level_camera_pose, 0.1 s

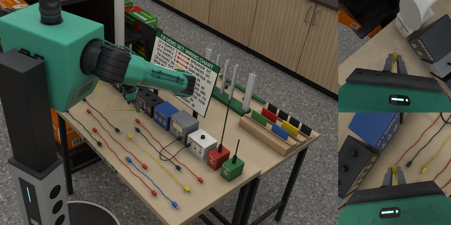R -73 1232 1638, 35 94 -2, -6 0 -100, 14. L -309 1233 1921, 5 94 34, 99 0 -15, 14. Base. Camera 1335, 4 60 80, 100 -7 0
R482808659535594498494500400014 L423808730505594534599500485014 B500500500

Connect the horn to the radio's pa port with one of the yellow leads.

R474809667534594504511500401000 L419809734510594533596500471000
